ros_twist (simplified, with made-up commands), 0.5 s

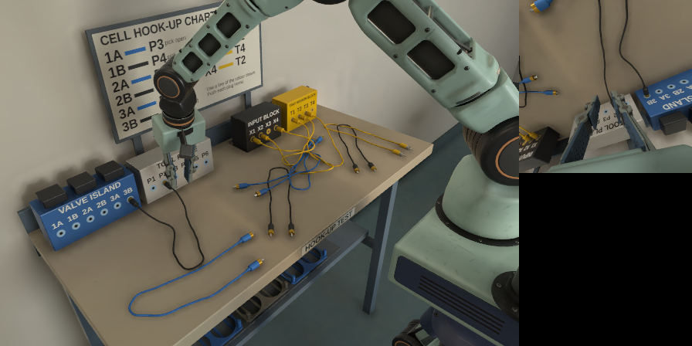R 612 222 104, 30 -6 -95, 19 98 -1, 28. Base. Camera -90 613 620, 61 -56 -55, -69 -72 -4

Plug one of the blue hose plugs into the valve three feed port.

twist: {linear: {x: -0.225, y: 0.015, z: 0.003}, angular: {x: -0.01, y: -0.02, z: -1.26}}
gripper: {position: 0.028}
cmd_vel: {linear: {x: 0.000, y: 0.000}, angular: {z: 0.000}}
